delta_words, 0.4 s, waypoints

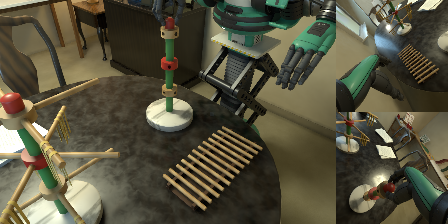R 5 241 778, -1 100 1, -100 -1 -10, 24, tips 15 27 124, 24 66 125, 6 66 125, -10 43 56, -22 42 51. L 327 314 562, 0 100 0, 77 0 63, 96, tips 15 12 123, 21 -106 124, 4 -106 125, -13 -107 122, -28 -104 102. Base. Camera 627, 0 61 79, 100 0 0

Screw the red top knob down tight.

R left 1 away 1 tipaway 0 open 7t500497500i500504500m501504500r500500500l501499501 L left 1 B500500500
